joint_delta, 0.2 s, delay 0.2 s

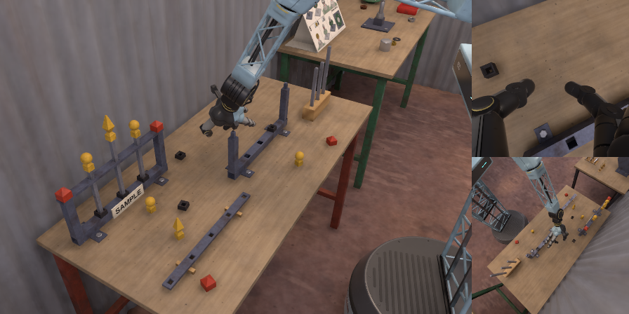R joints -9 69 -10 87 111 -18 28, 873 -84 104, 35 -40 -85, -71 -70 4, 46, tips 0 -36 176, 30 124 157, 0 33 178, -30 125 157. Torso joints 689. Base. Camera 519 1135 964, 18 -77 -61, -97 -23 0

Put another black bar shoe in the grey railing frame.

R489543482430373608450500t500500500i500499500m500500500r500499500 B500500500
